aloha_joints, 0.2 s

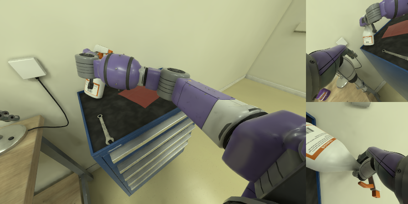R joints 105 20 -73 75 -1 -69 17, 758 -138 182, 60 -69 -41, 80 50 33, 5, tips 16 35 123, 24 57 124, 9 54 123, -10 44 55. L joints 126 73 -83 140 64 -66 56, 450 170 157, 25 -8 -97, -92 30 -26, 96, tips 15 13 123, 24 -104 125, 7 -106 125, -10 -40 66. Torso joints 438. Camera 154 -49 370, 62 -44 -65, -57 -82 0
[2.199, 1.283, -1.451, 2.439, 1.118, -1.143, 0.972, 1.00, 0.015, 0.013, 0.123, 0.024, -0.104, 0.125, 0.007, -0.106, 0.125, -0.010, -0.040, 0.066, 1.827, 0.350, -1.274, 1.316, -0.024, -1.207, 0.299, 0.05, 0.016, 0.035, 0.123, 0.024, 0.057, 0.124, 0.009, 0.054, 0.123, -0.010, 0.044, 0.055, 0.438]

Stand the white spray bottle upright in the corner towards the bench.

[2.198, 1.285, -1.451, 2.442, 1.117, -1.143, 0.973, 1.00, 0.015, 0.012, 0.123, 0.024, -0.106, 0.124, 0.007, -0.106, 0.125, -0.010, -0.040, 0.066, 1.836, 0.352, -1.306, 1.343, -0.052, -1.183, 0.251, 0.00, 0.017, 0.067, 0.107, 0.021, 0.044, 0.118, 0.005, 0.041, 0.115, -0.010, 0.043, 0.055, 0.438]
